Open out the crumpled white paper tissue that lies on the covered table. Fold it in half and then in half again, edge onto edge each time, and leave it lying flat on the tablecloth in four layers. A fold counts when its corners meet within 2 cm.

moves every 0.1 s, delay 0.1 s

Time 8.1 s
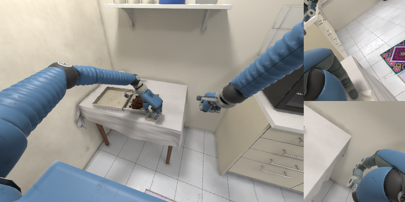C540 R582638376500600500529500596000t556624651i550675693m509564603r481560595e588477290 L501675410501600499407501536006t527448698i529402700m511430620r482435606e410560357

hold
hold
Lt500499500i500501500m500500499r500500499
Lt500498500i500502500m500500495r500500496
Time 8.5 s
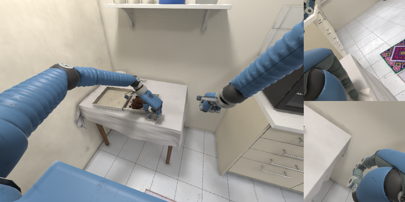C540 R582638376500600500529500596000t556624651i550675693m509564603r481560595e588477290 L501677410501600499407501536006t527448698i529402700m511430620r482435606e410561357

Lm500501495r500500495
Lt500501500i500499500m500500502r500500502
L500500498m500500503
Lm500500503
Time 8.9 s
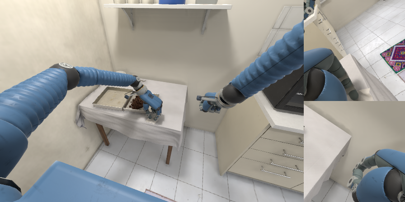C540 R582638376500600500529500596000t556624651i550675693m509564603r481560595e588477290 L501677410501600500407501536004t527447698i529404700m511430616r482435603e410561357

hold
hold
L501501498
L501502498
hold
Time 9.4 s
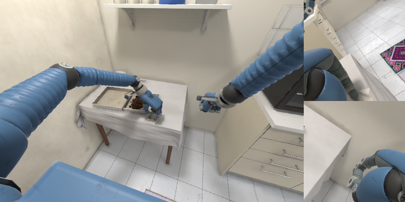C540 R582638376500600500529500596000t556624651i550675693m509564603r481560595e588477290 L501677410501600500407501536006t527449698i529402700m511430619r481435607e410561357

L500501499
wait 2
L511501495
L521501492t499500501i499499501
L531502489
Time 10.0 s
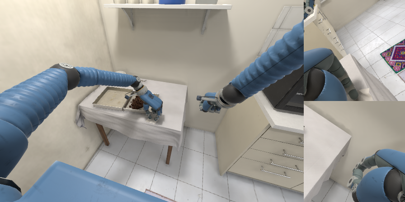C540 R582638376500600500529500596000t556624651i550675693m509564603r481560595e588477290 L503677409501600499407501536007t527449698i529402700m511430619r481435607e410561357

L534502488
L535502488501499500500
L535502488
L533502490500496500500i500499499
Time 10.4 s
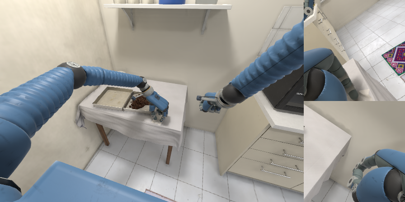C540 R582638377500600500529500596000t556624651i550675693m509564603r481560595e588477291 L514677406500600500407500536007t526449699i529402700m511430619r481435607e417560358

L532502493500494499500e519507501
L531502495500493499500e517507500
L529501495501493499500t501499499
L521496496501495499500i500500501
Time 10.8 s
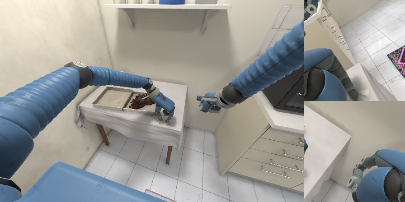C540 R582638376500600500529500596000t556624651i550675693m509564603r481560595e588477291 L524677405500600500404500529007t526449699i529402699m511430619r481435607e423560358

L511489498501496499500t501498499
L504479507500493498500t500499500
L501471516500488499500t500501500
L501468525500483499500
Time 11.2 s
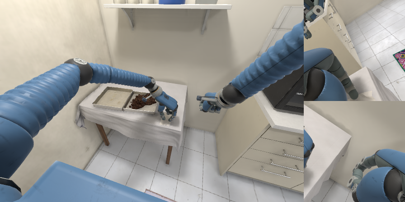C540 R582638376500600500529500596000t556624651i550675693m509564603r481560595e588477290 L528673405500600500403500522005t527447698i529402700m511430619r481435607e424557359

L502467529500480499500
L502466531500479499500
L502467530500480500500
L501476521501486500500
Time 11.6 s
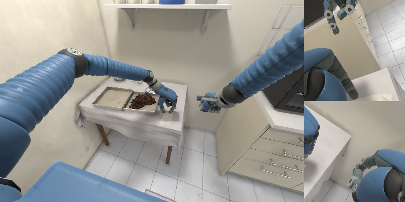C540 R582638376500600500529500596000t556624651i550675693m509564603r481560595e588477290 L529662416501600500400501499007t527449698i529402700m511430619r481435607e422548359

hold
hold
L500500499
hold
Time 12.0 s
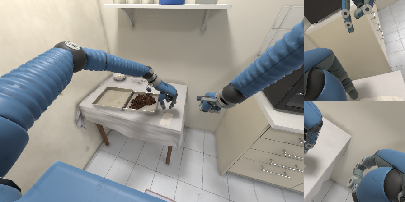C540 R582638376500600500529500596000t556624651i550675693m509564603r481560595e588477290 L529657420501600500401501489007t527449698i529402700m511430619r481435607e423542359

R500501499501499500500 L500502497500501500500
R500506499503493500500 L500512490500508500500
R499512500505487499500 L499523482500515500500
R499518500507482499500 L499532476500520500500
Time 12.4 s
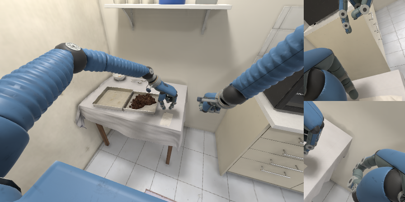C540 R582639377500600501525498597000t556624651i550676693m509564603r481560595e591478291 L529659419501600500400501494007t527449698i529402700m511430619r481435607e423543359

R498519500508480499500 L499535475500521500500
R498519500509480500500 L499534476500520500500
R498518501509480500500 L499530479500517500500
R499519501509480501500 L500524485500512500500e514529498
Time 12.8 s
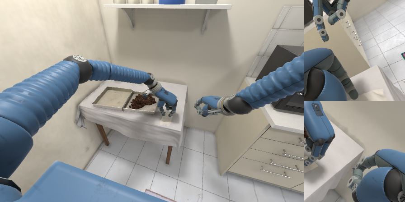C540 R581645378502599510502490599000t556624651i550676693m509564603r481560595e611488290 L528670411501600501402501519007t527449698i529402700m511430619r481435607e425554359

R498519501509479501500 L500518491
R499519501508480501500 L499512493
R499519501509480500500 L497508491499499500500
R498519501509480500500 L495505484
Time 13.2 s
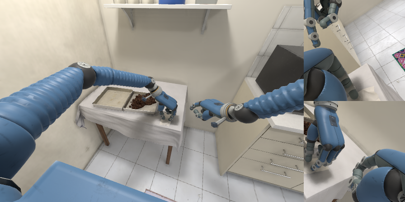C540 R580651379499598520477481595000t556624651i550676693m509564603r481560595e630502287 L528676407501600500404501527007t527449698i529402700m511430619r481435607e426561358

R499520501509480500500 L493503479500498500500
R499519501509480501500 L492502476
R499519501509480501500 L492502476
R499519501509480501500 L494502482
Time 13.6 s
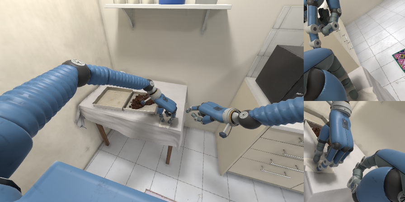C540 R578657381495596528455473585000t556624651i550676693m509564603r481560595e645518282 L526677401501600501403501524006t527449698i529402700m511430619r481435607e421558359

R501518501509481500500 L496502490499500500500
R503514500507487500500 L498502496
hold
Li500499499
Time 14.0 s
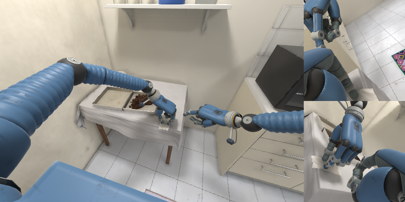C540 R578662382490594534438468571000t556624651i550676693m509564603r481560595e657539273 L525677398501600501403501524006t527449698i529402700m511430619r481435607e418556358

hold
hold
Li500499501
Li500500501
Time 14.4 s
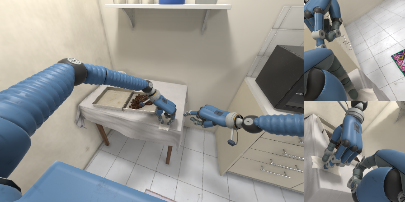C540 R578663382489593535438466571000t556624651i550676693m509564603r481560595e660543270 L525677398501600500403501524006t526448698i529402699m511430619r481435607e418556359

Lt500500501
R498500499
hold
hold
Lt500501500
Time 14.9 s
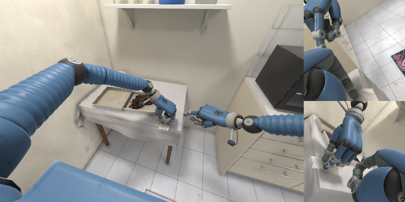C540 R578663382488593535438466571000t556624651i550676693m509564603r481560595e660543270 L525677398501600500403501524006t526448698i529402700m511430619r481435607e418556359

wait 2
L499496498t500510500i499492500
L499490498500499500500t500512500i498490500
L500485499500493500500
L500483500500486500500t500502500i499498500
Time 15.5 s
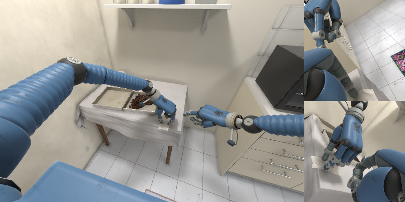C540 R578663382488593535438466571000t556624651i550676693m509564603r481560595e660543270 L525676398501600500403501524017t526456698i528396700m511430619r481435607e418555358

L500485499500481501500t500498500
L499486499500479501500i500501500
L500486499500479500500
L499487499500479500500
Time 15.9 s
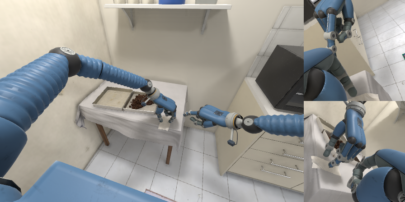C540 R578663382488593535438466571000t556624651i550676693m509564603r481560595e660543270 L525671398500600500400500505019t526457698i528393700m511430619r481435607e416545359

L498491496502480498500
L497497493503480496500
L496501490504480495500
L495503490504479494500
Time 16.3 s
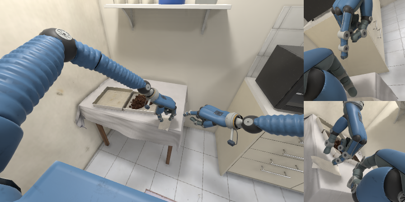C540 R578663382488593535438466571000t556624651i550676693m509564603r481560595e660543270 L525667397502600502402503479019t526457698i528393700m511430619r481435607e418529358

L495503490504480495500e547463493
L495503491504480495500e552468492
L495504491505480496500e553476492
L495504491505479496500e548485493
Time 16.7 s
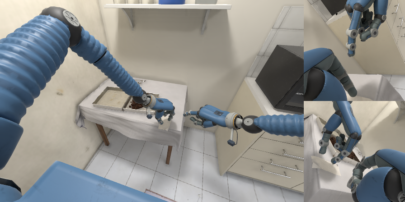C540 R578663382488593535438466571000t556624651i550676693m509564603r481560595e660543270 L524668395510599508411513455019t526457698i528393700m511430619r481435607e431516355

L495505491505479496500e544493494
L495505490504480496500
L496505490504480496500
R497501500 L497505490504480496500
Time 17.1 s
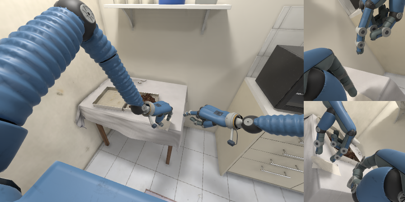C540 R578663382488593535438466571000t556624651i550676693m509564603r481560595e660543270 L522669393514598517427522435019t526457698i528393700m511430619r481435607e444512353

R487510509 L497506490504479496500
R475520519 L498506489504479496500
R465528527 L498507489504479495500
R462530529 L497506489505480495500
